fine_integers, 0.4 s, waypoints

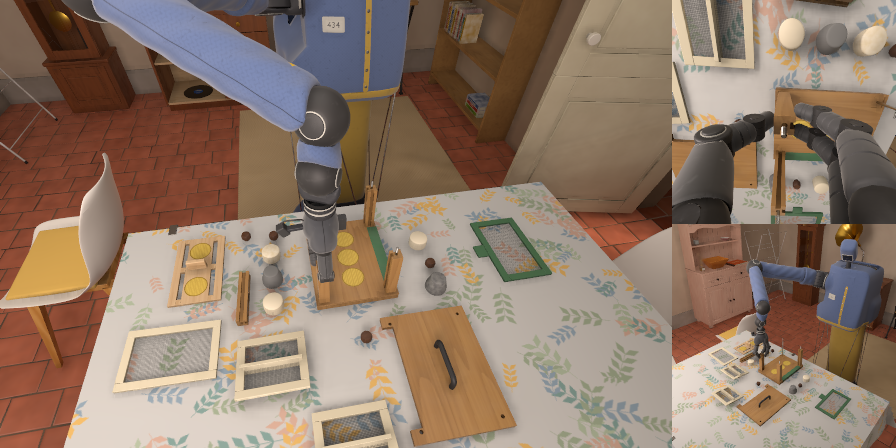R 829 -181 155, -1 0 -100, -100 -1 1, 22, tips 0 -22 176, 15 22 177, -15 22 178. Base. Camera 1288 -224 785, -67 11 -73, 16 99 0
82905,-18074,15454,22278,-22069,-24,2206,0,-2241,17608,1517,2222,17748,-1517,2208,17752,0,0,0

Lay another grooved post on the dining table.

82873,-18124,19230,22277,-22065,-25,706,0,-1562,17341,1517,1791,17577,-1517,1772,17581,-4,3,-2
